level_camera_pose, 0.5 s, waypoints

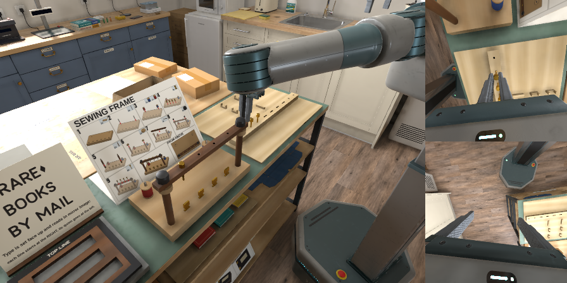R 732 249 1274, 0 100 0, -85 0 -53, 128. L 121 574 882, 0 100 0, -75 0 66, 14. Base. Camera 679, -1 62 79, 100 2 0
R683562568500600500415500447128 L530644471500600500425500566014 B500500500

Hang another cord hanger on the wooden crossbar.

L516609440500600500425500566000
